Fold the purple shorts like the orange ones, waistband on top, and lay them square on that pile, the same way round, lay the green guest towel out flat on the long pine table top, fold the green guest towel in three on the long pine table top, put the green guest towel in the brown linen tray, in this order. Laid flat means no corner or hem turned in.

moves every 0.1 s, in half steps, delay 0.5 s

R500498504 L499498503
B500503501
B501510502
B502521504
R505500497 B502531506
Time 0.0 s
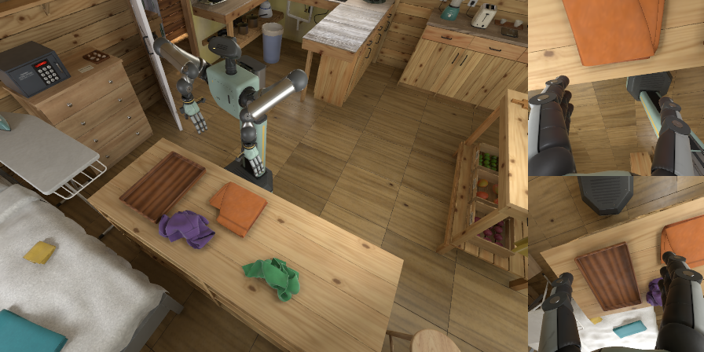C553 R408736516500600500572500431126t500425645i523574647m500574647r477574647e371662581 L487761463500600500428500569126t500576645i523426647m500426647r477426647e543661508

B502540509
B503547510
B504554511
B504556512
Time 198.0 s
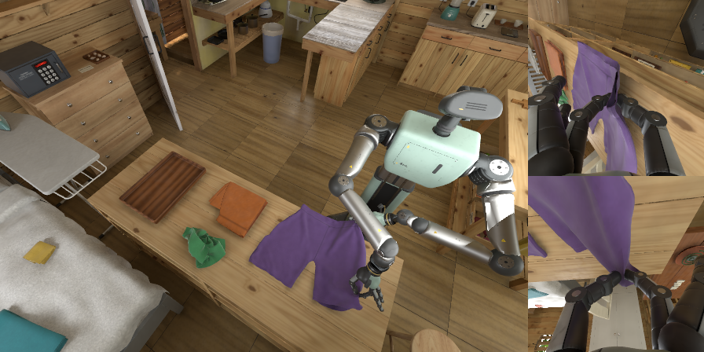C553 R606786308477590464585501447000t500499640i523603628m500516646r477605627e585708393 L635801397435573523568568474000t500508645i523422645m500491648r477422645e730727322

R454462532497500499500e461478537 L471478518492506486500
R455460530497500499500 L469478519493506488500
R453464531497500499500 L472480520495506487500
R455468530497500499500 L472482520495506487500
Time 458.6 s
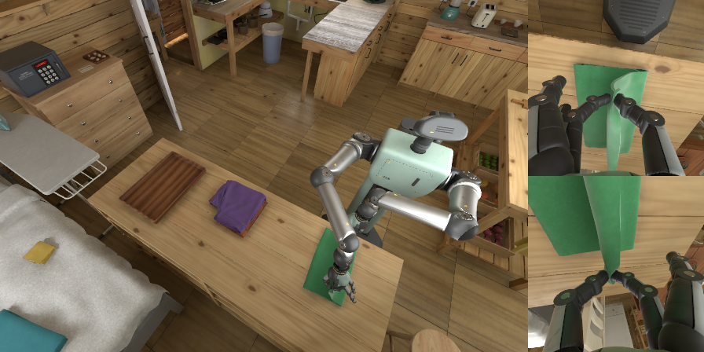C553 R586797314506596472590483459001t500481644i523578645m500499645r477586642e568712405 L618796384497600502589503455001t500505645i523423645m500486646r477423645e679697344

R481548511505500502500 L483552510
R490540508505500502500 L486544508
R497528506 L491530505e486516512
R500514504 L499516503
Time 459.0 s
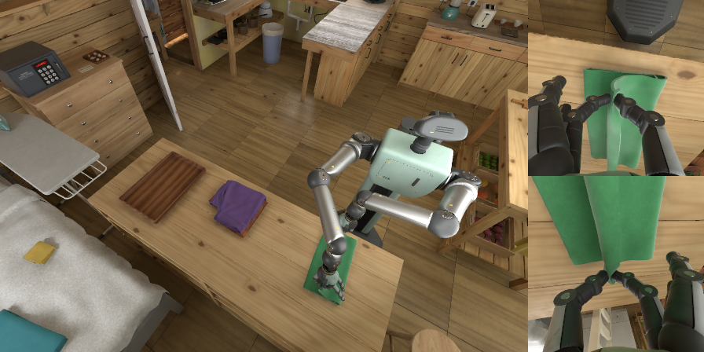C553 R578807318506597476589484458001t500481644i523578645m500499645r477586642e566717407 L610807388497600502589503455001t500505645i523423645m500486646r477423645e670705349

hold
R503498501
L503498501
hold
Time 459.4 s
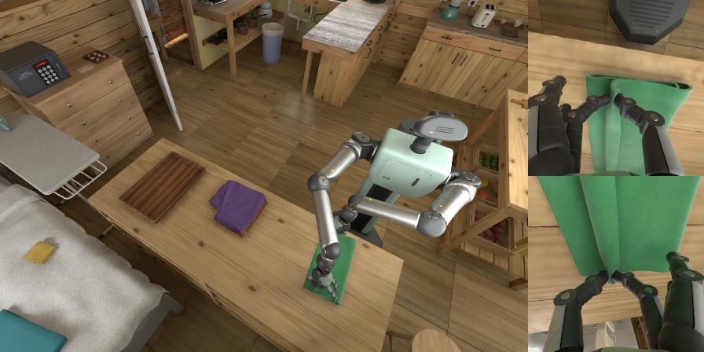C553 R574817320505598480589486457001t500481644i523578645m500499645r477586642e567723405 L606817390497600502589503455001t500505645i523423645m500486646r477423645e664712353

hold
R505498502 L504498500
R507498501 L506498499
hold
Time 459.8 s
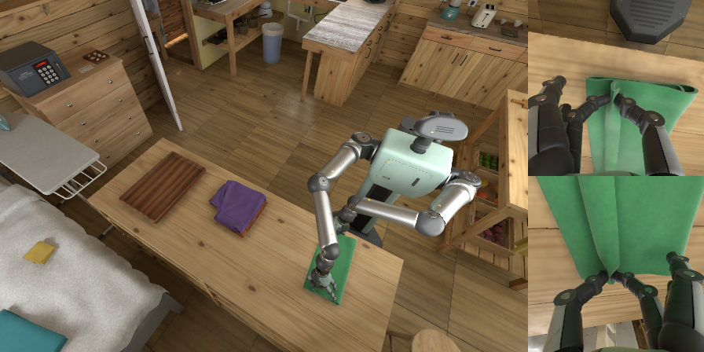C553 R573818320505598480589487457001t500481644i523578645m500499645r477586642e567724405 L606818390497600502589504455001t500505645i523423645m500486646r477423645e664713354

hold
hold
R501500502503502505500 L501500502
R503502501506502510500 L501502502501500502500
R504502500507502512500 L503504501
